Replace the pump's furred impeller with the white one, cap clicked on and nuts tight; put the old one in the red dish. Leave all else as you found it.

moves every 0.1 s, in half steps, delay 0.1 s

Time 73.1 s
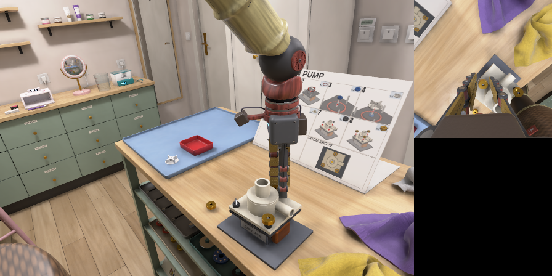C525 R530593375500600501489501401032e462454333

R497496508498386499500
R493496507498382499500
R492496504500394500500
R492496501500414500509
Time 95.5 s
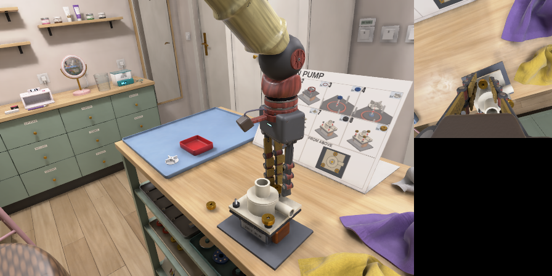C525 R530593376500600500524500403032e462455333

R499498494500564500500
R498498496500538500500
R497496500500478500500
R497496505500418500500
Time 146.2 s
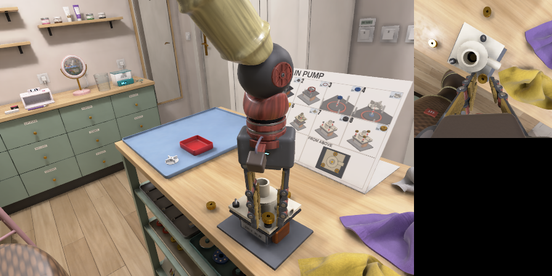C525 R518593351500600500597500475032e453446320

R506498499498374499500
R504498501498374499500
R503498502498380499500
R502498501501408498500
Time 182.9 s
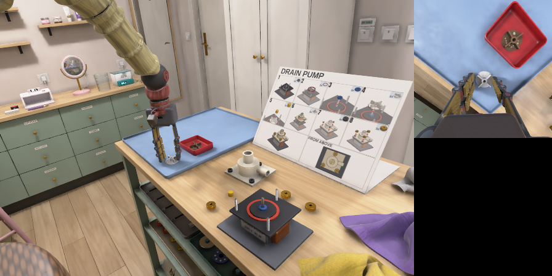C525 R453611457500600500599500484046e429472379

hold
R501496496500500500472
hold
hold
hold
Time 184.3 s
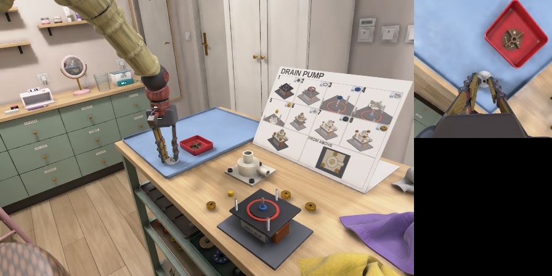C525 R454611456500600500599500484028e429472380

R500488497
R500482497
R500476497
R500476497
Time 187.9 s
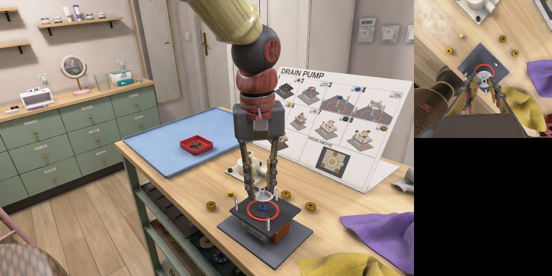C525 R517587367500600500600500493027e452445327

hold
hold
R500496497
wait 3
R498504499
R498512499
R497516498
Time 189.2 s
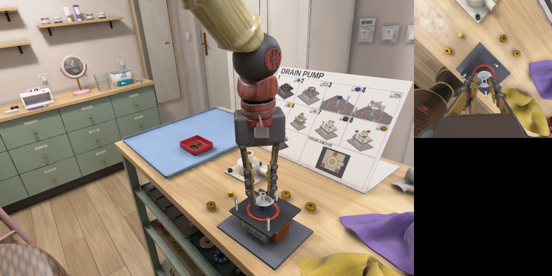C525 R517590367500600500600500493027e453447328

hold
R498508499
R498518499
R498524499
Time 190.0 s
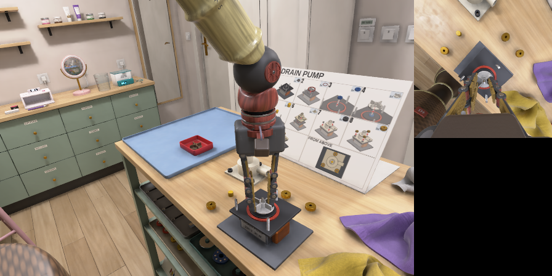C525 R517595367500600500600500493027e456449329

R498496499500500500515
hold
hold
hold
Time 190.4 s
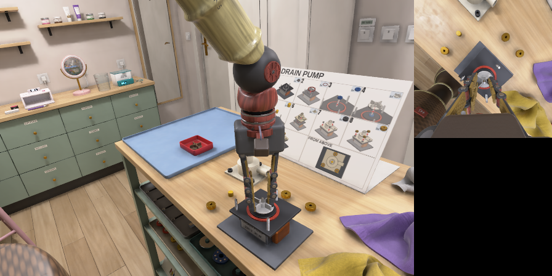C525 R517595367500600500600500493030e456449329

hold
hold
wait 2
R500478497
R497460500500502500485
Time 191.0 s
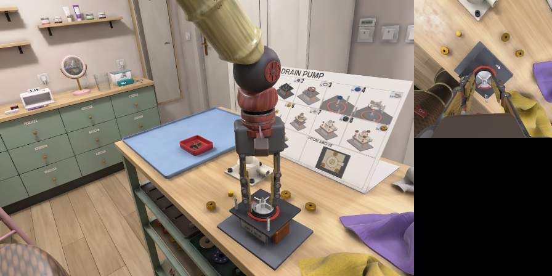C525 R517595368500600500600500493043e456449329

R490456518503504500500
R479472541502508501500
R467496567500516500500
R460514589500520500500
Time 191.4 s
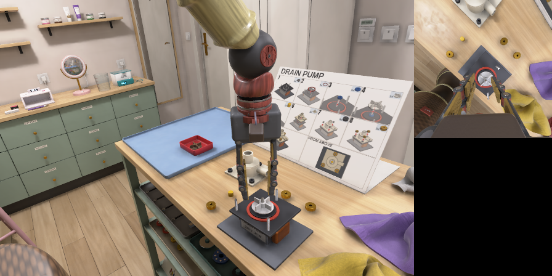C525 R515589371500600501599500490040e452446329

R456530598500522500500
R457538597502522501500
R458550588502520501500
R463558574502516501500
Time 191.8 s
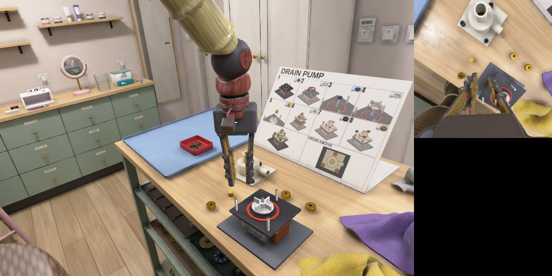C525 R507594390500600499597499475028e451451340

R476558549502510501500
R488548524503506500500
R497526505
Re516506511
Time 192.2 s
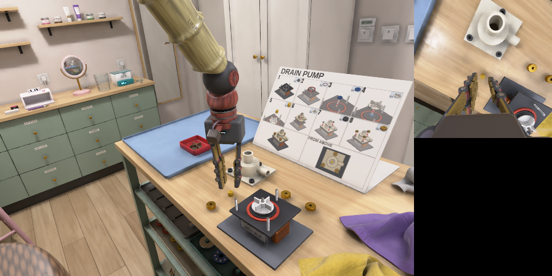C525 R502606402500600499594500467028e453459350

R501496496
hold
hold
hold
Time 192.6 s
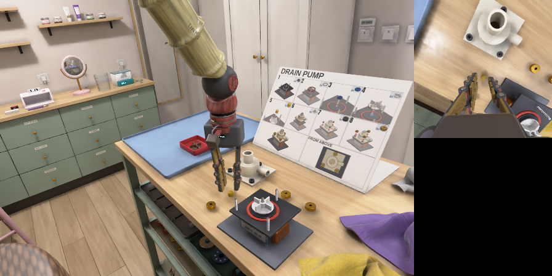C525 R502607402500600500594500467028e454459350

hold
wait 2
R501510496
R501524496502500501500
R501530496
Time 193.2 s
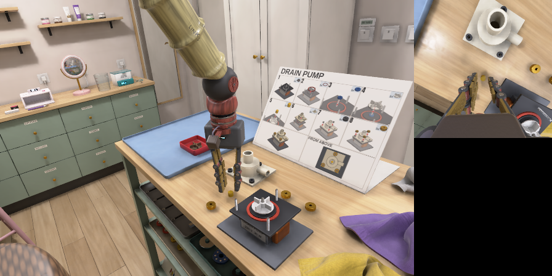C525 R502609402500600500594500467028e454459351

R501520498
R500508497
hold
hold
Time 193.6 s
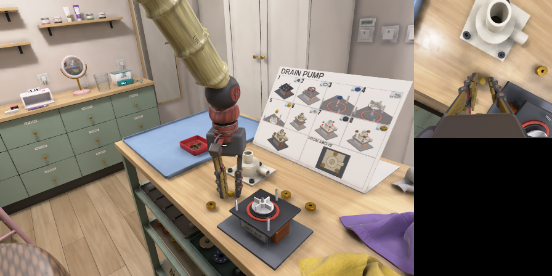C525 R502613402500600500594500467028e456462352

R500498497500500500473
R500498497
hold
hold
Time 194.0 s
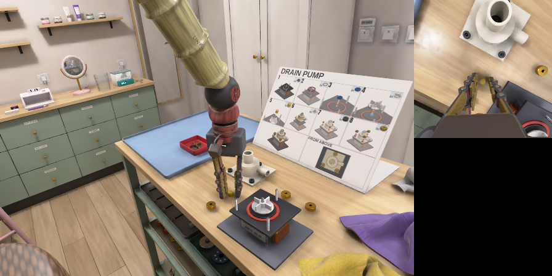C525 R502613402500600500594500467026e456462352

hold
hold
hold
hold
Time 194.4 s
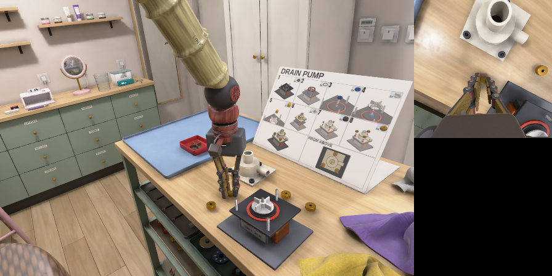C525 R502613402500600500594500467013e456462352

hold
hold
R500496497
R500490497
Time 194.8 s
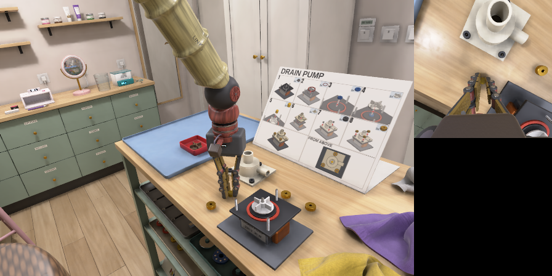C525 R502613402500600500594500467012e456462352

R500482497
R500476497
R500476497
hold
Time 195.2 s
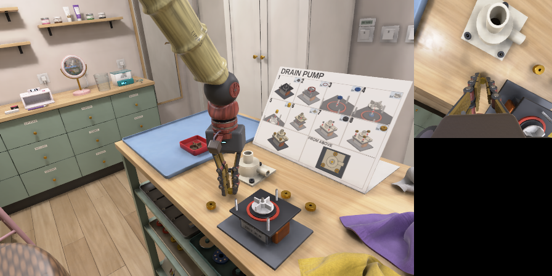C525 R502610402500600500594500467012e455461351

hold
hold
hold
R500494497
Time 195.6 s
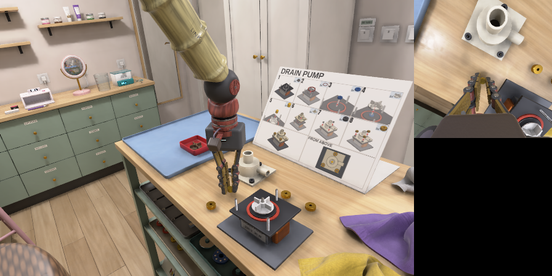C525 R502609402500600500594500467012e455460351

hold
hold
R500496497
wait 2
R505482486500502500500
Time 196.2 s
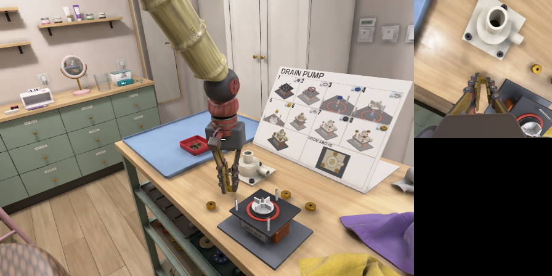C525 R502609402500600500594500467012e455460351

R512468469500506500500
R523452450501510498500
R529444435500514500500
R534438424500516500500
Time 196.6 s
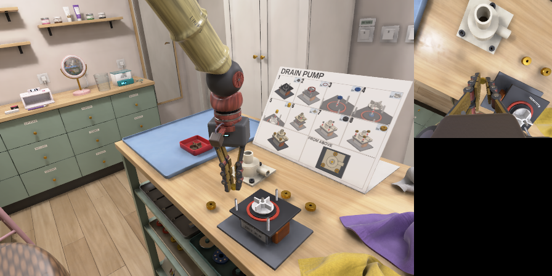C525 R505603395500600501593500462012e454456346

R536438420499518502500
R539442417497518500500
R539446417497518500500
R535456422498516499500
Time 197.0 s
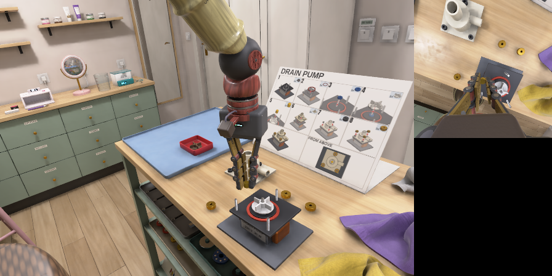C525 R513591379500600501587501451012e452448334

R530468433498514499500
R519492455497510500500
R510510475
R504514491
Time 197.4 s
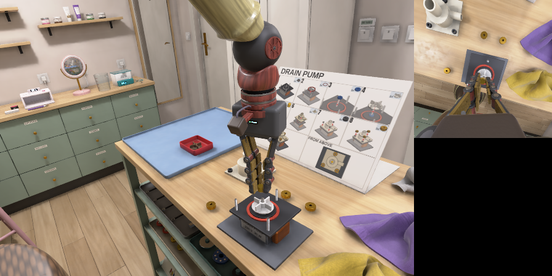C525 R518586368500600500583501444012e452445327

R500504497
R498496499501502498500
hold
hold
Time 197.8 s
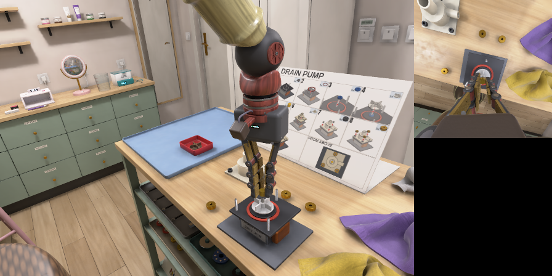C525 R519588367500600500582500443012e453446327

R498498499
hold
hold
hold
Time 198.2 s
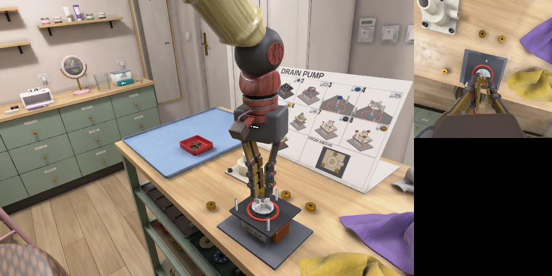C525 R518588368500600500582500443012e453446327

hold
hold
hold
R498500499
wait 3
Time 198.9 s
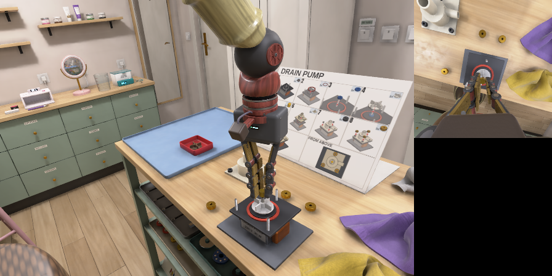C525 R518588368500600500582500443012e453446327

R498504499
R497512498
R497516498
R498512499500498500500
hold
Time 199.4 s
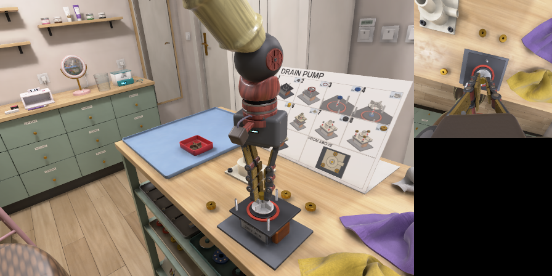C525 R518591368500600500582500443012e454447328

R498500499
hold
hold
R498502499
R498508499
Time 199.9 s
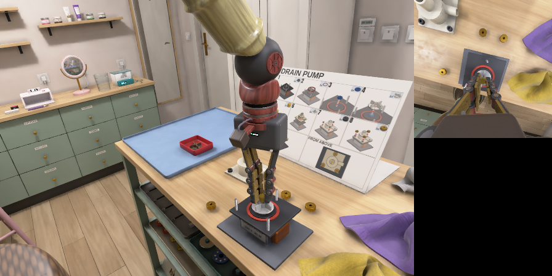C525 R518592368500600500583500444012e455448328

R498510499
R498514499
R498514499
hold
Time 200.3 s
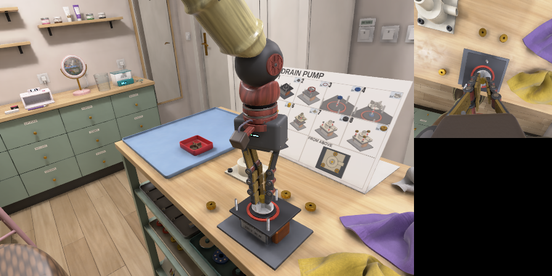C525 R518592367500600500583500444012e455448329

hold
R498508499
R498502499
R498498499
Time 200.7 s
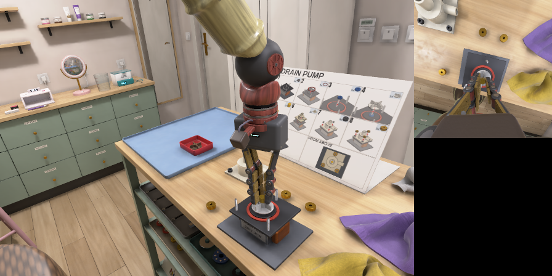C525 R518592367500600500583500444012e456448329

R498492499
hold
hold
R498492499501500498514
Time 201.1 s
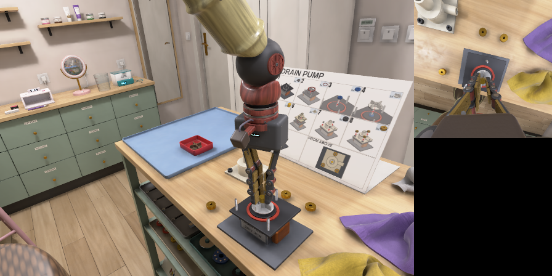C525 R518592367499600500583500444012e455448328

R498492499501500498513
hold
hold
hold
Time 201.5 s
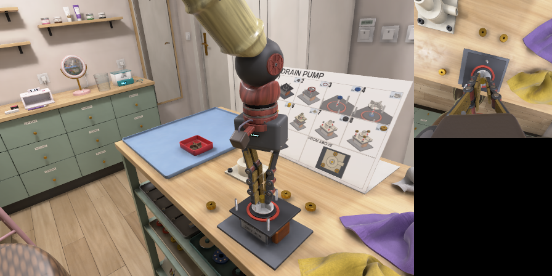C525 R518592367500600500583500444014e455448328

R497498498
hold
hold
hold
R498484513500502500521
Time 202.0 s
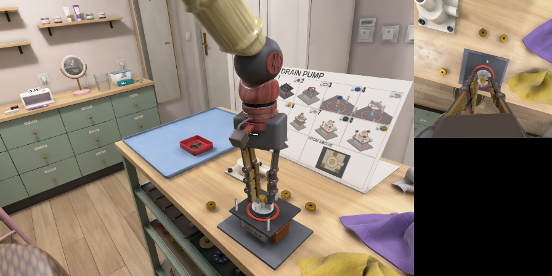C525 R518592368500600500583500444025e455447328

R500470532500506500500
R500464563500508500500
R498472587499510502500
R499478606500512500500
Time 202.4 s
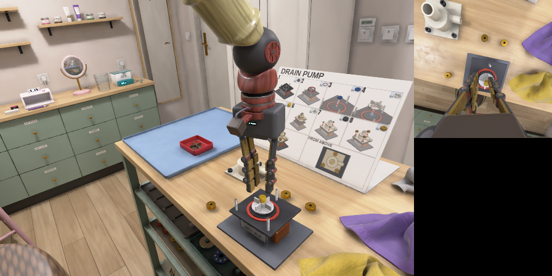C525 R518587374500600500581500441025e453447330

R500484612502514501500
R498490611502514501500
R498494611503514500500
R498500611503514500500
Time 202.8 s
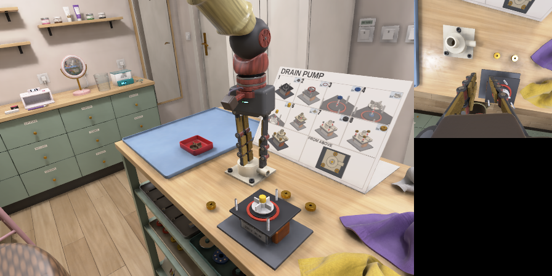C525 R518585396500600499575500434037e455452341

R499504609503514500500
R499512602503514500500
R500518590503512500500
R499526560502508501500
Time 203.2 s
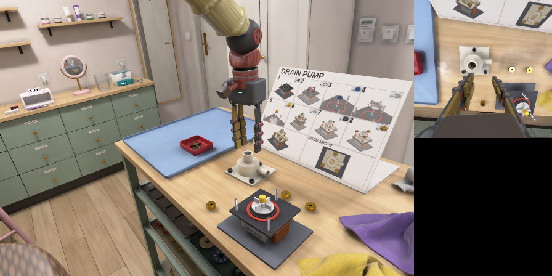C525 R518586419500600499568499427046e457460354

R501528530503504500500
R500518507503502500500
R500504497
hold
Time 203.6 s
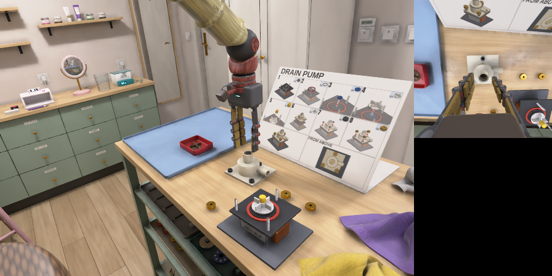C525 R518592428500600499565500424046e459466360

hold
hold
hold
hold
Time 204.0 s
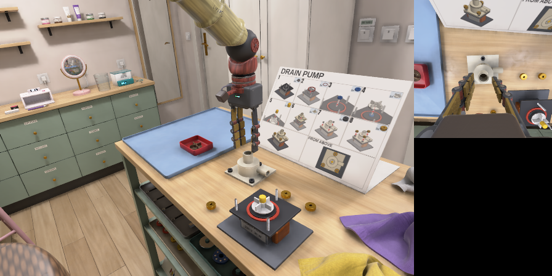C525 R518592428500600500565500424046e459466360

R501496496
hold
hold
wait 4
R500510497
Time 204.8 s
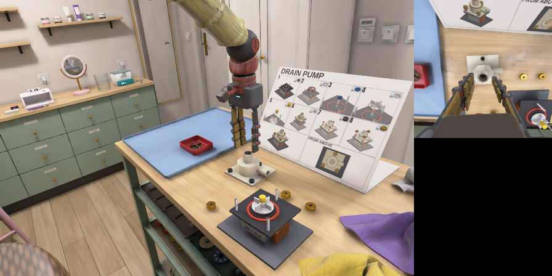C525 R519592428500600500565500424046e459466360

R500524497
R499538494
R500536497
R500530497
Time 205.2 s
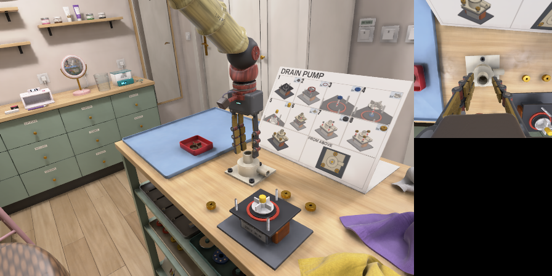C525 R519598428500600500565500424046e460469361

R500518497
R500506497
R500500497
hold
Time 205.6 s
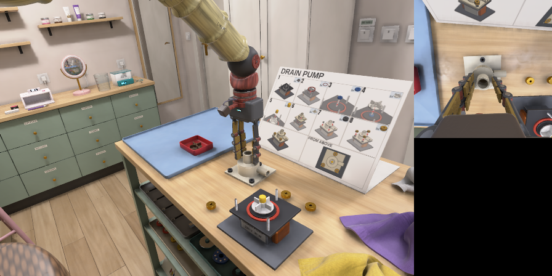C525 R519602428500600500565500424046e461471362

R500498497500502500474
hold
hold
hold
hold
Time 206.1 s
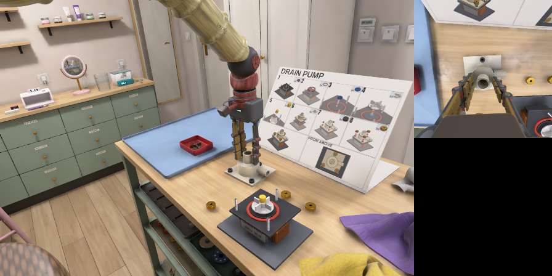C525 R519602428500600500564500423046e461472362

hold
hold
hold
hold
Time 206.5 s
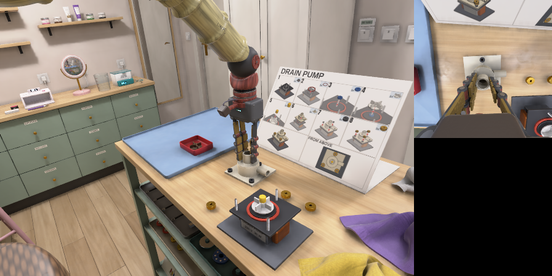C525 R519602428500600500564500423031e461471362

hold
hold
hold
R500492497
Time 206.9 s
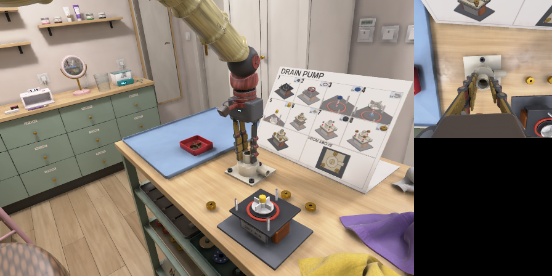C525 R519602428500600500564500423030e461471362

R500486497
R500478497
R500474497
R500476497
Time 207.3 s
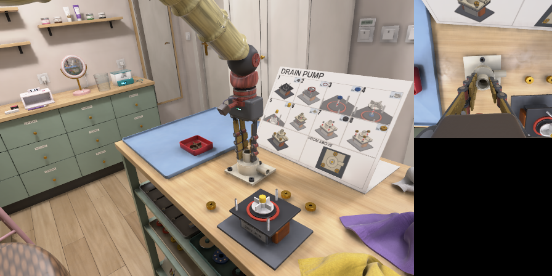C525 R519600428500600500564500423030e461471362

hold
hold
hold
hold
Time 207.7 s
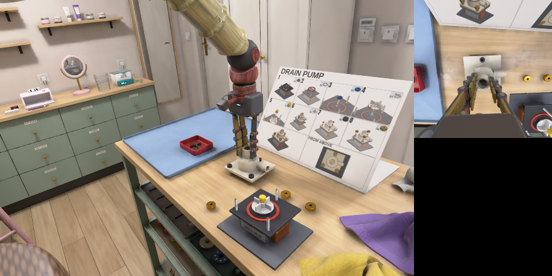C525 R519598428500600500564500423030e460469361

R499474487
R498452474501498498500
R499434453
R498434433
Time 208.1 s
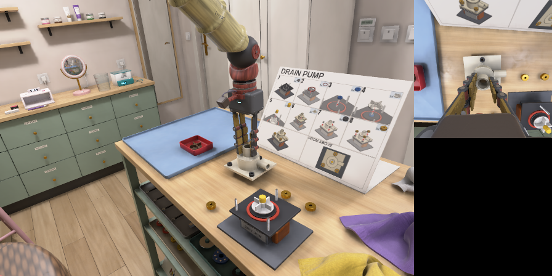C525 R519596427500600500564500423030e459466359

R500440417
R500448410
R501456405
R501460405
